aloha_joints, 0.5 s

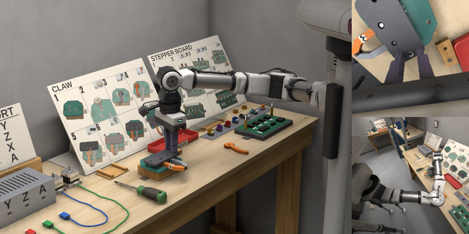R joints 13 79 -80 95 80 -100 167, 687 301 72, 0 0 -100, 100 6 0, 23. Torso joints 666. Camera -815 1041 796, 84 -42 -35, -46 -89 -3
[0.221, 1.384, -1.399, 1.655, 1.401, -1.752, 2.908, 0.21, 0.666]

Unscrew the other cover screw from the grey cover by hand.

[0.220, 1.386, -1.401, 1.656, 1.395, -1.753, 2.919, 0.00, 0.666]
